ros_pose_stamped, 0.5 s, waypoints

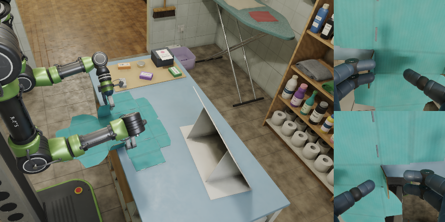R 418 -115 86, 0 16 -99, 0 -99 -16, 42, tips 0 -30 129, 12 29 130, -12 28 131. L 413 126 83, 0 -15 -99, 0 -99 15, 41, tips 0 29 129, 12 -29 131, -12 -29 131. Base. Camera 204 -879 1025, 34 64 -69, 91 -42 6
right_pose: {position: {x: 0.4184, y: -0.1153, z: 0.0862}, orientation: {x: -0.997, y: 0.000, z: -0.001, w: 0.079}}
right_gripper: {position: 0.0416}
right_thumb: {thumb_x: 0.0000, thumb_y: -0.0302, thumb_z: 0.1292}
right_index: {index_x: 0.0115, index_y: 0.0287, index_z: 0.1304}
right_middle: {middle_x: -0.0115, middle_y: 0.0284, middle_z: 0.1306}
left_pose: {position: {x: 0.4127, y: 0.1257, z: 0.0834}, orientation: {x: 0.997, y: 0.000, z: 0.001, w: 0.074}}
left_gripper: {position: 0.0412}
left_thumb: {thumb_x: 0.0000, thumb_y: 0.0294, thumb_z: 0.1293}
left_index: {index_x: 0.0115, index_y: -0.0286, index_z: 0.1308}
left_middle: {middle_x: -0.0115, middle_y: -0.0292, middle_z: 0.1307}
base: {forward: 0.0000, left: 0.0000, turn_left: 0.000}

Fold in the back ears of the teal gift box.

right_pose: {position: {x: 0.4004, y: -0.1388, z: 0.0796}, orientation: {x: -1.000, y: 0.000, z: 0.000, w: -0.010}}
right_gripper: {position: 0.0418}
right_index: {index_x: 0.0115, index_y: 0.0288, index_z: 0.1303}
right_middle: {middle_x: -0.0115, middle_y: 0.0285, middle_z: 0.1305}
left_pose: {position: {x: 0.3923, y: 0.1518, z: 0.0108}, orientation: {x: 0.999, y: -0.004, z: 0.000, w: 0.034}}
left_gripper: {position: 0.0303}
left_thumb: {thumb_x: 0.0000, thumb_y: 0.0231, thumb_z: 0.1293}
left_index: {index_x: 0.0115, index_y: -0.0222, index_z: 0.1308}
left_middle: {middle_x: -0.0115, middle_y: -0.0228, middle_z: 0.1306}
base: {forward: -0.0001, left: 0.0000, turn_left: 0.000}
